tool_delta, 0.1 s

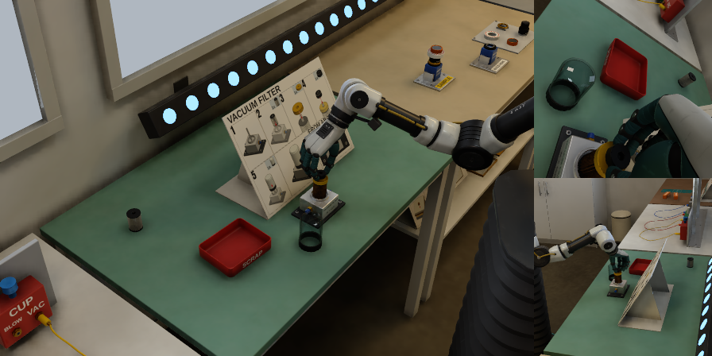R 140 1033 1329, 0 100 1, -83 1 -56, 19, tips 15 31 124, 21 66 126, 4 64 124, -12 60 121, -28 62 109. Base. Camera 1161, 0 62 78, 100 0 0

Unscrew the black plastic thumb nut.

R500501500499501445485t502518494i499486496m500496499r500500500 B500500500
